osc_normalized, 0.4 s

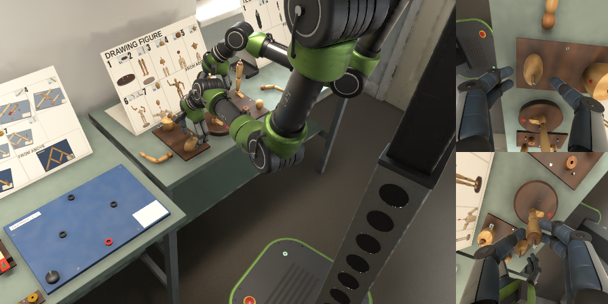R 537 -108 152, -1 -2 -100, -89 -45 2, 18, tips 0 -17 145, 12 19 147, -12 16 146. L 520 30 61, -1 0 -100, 98 -18 -1, 58, tips 0 38 145, 12 -37 147, -12 -37 147. Base. Camera -132 820 990, 39 -60 -70, -81 -59 6

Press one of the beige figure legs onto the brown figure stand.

[0.000, 0.000, 0.000, 0.000, 0.000, 0.000, 0.28, 0.000, -0.081, 0.001, 0.000, 0.072, 0.001, 0.000, 0.080, 0.000, 0.000, 0.000, 0.000, 0.000, 0.000, 0.000, 0.07, 0.000, 0.000, 0.000, 0.000, 0.000, 0.000, 0.000, 0.000, 0.000, 0.000, 0.000, 0.000]
